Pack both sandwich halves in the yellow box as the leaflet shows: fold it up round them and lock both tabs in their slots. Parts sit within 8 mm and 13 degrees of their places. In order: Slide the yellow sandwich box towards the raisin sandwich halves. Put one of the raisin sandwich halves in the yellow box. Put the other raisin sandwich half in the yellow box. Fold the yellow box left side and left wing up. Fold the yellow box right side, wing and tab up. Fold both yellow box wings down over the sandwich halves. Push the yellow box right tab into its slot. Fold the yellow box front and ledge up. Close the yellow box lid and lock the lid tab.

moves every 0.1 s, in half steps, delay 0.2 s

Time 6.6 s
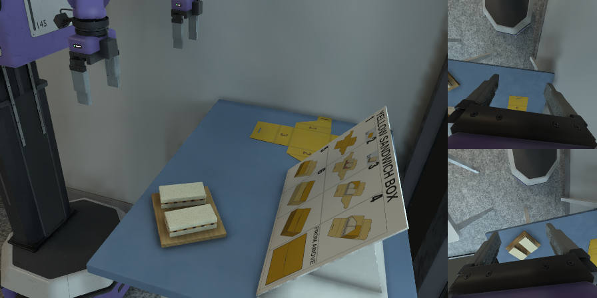C532 R435589441500600500534500594094e373478432 L474586534500600500534500594094e420477569

hold
B500500497
B500500489
B500500476
B500500463
R497500496 L499500497 B500500451
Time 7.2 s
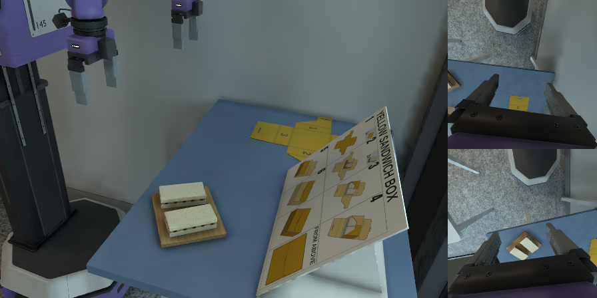C532 R434589440500600500535500594094e372478432 L474586533500600500535500593094e421477568

B500500441
L499500497 B500500432
R498500499 L499500497 B500500425
B500500420
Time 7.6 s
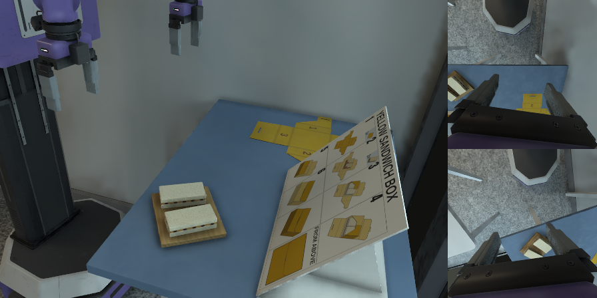C532 R423589430500600500548500588094e362478431 L475587517500600500548500588094e427477560

R498500499 B500500416
B500500414
B500500414
B500500417
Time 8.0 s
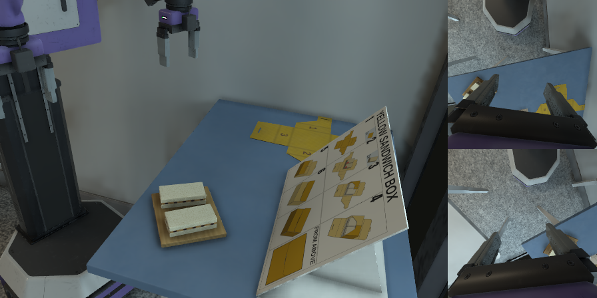C532 R405589420500600500564500577094e343478433 L473587495500600500564500577094e435477545

L500498500 B500500421
B500500427
B500500434
B500500443
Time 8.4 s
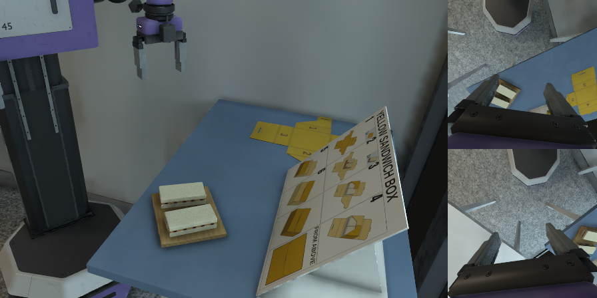C532 R379589412500600500581500558094e324478439 L463587467500600500581500558094e439477528

R502500501 B500500454
L501500503 B500500466
B500500478
hold
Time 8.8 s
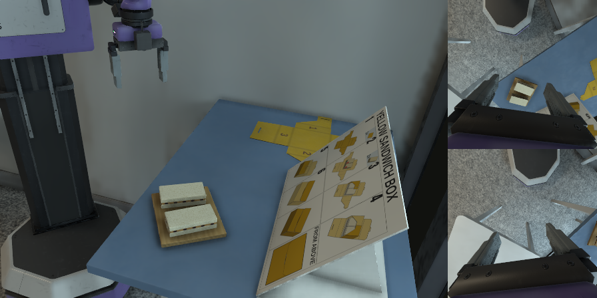C532 R363589411500600500589500545094e312478446 L455586452500600500589500545094e440477515

R504500502 L503500504 B506500498
B517500501
B531500500
B543500500
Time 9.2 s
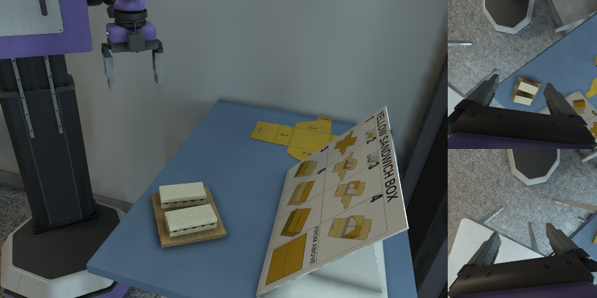C532 R360589411500600500590500543094e310478448 L453586449500600500590500543094e440477512

B554500500
B562500500
B568500500
B571500500
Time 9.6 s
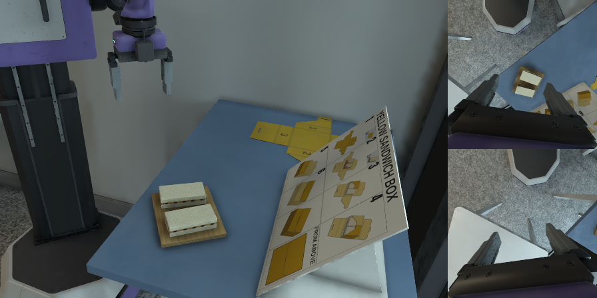C532 R368589394500600500590500543094e316478434 L461586433500600500590500543094e446477498

B571500500
R501500498 B569500500
B564500500
B557500500
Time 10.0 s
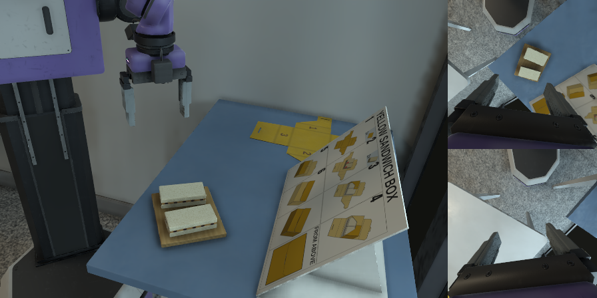C532 R380589369500600500590500543094e328478409 L473586408500600500590500543094e458477473

B546500500
B535500500
L497498505 B522500500
B510500501
